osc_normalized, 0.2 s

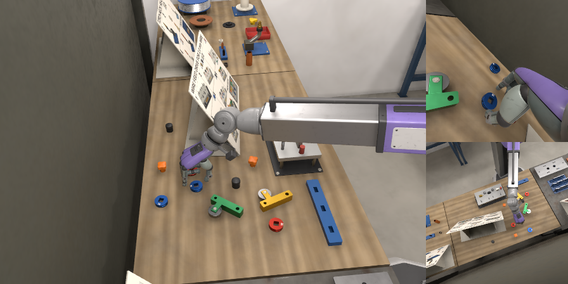R 783 -353 32, 0 0 -100, 100 1 0, 30, tips 15 14 122, 15 82 123, 6 36 87, -9 31 78, -18 32 70. Base. Camera 843 373 834, -12 -74 -67, -98 21 -5

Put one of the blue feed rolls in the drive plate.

[-0.009, 0.001, -0.038, 0.000, 0.000, 0.000, 0.42, 0.000, 0.003, 0.000, -0.006, -0.006, 0.000, 0.008, -0.002, 0.002, -0.001, 0.001, 0.000, -0.002, -0.003, 0.005, 0.000, 0.000, 0.000]
